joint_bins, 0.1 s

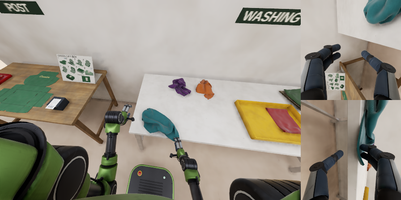R joints -6 -35 108 6 -45 -12, 383 -161 -14, 89 24 -38, 37 10 92, 41, tips 0 -27 146, 12 30 147, -12 32 147. L joints 6 -14 131 4 -98 -10, 507 233 181, 86 -8 -50, -50 4 -87, 50, tips 0 35 145, 12 -33 146, -12 -33 147. Torso joints 642. Base. Head 8 52. Camera 105 10 861, 61 9 -79, 14 -99 0

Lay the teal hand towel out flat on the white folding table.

128 129 132 127 119 129 42 128 130 128 128 125 128 128 126 128 128 128 128 128 128 128 103 128 128 128 128 128 128 128 128 128 128 128 128 128 128 128
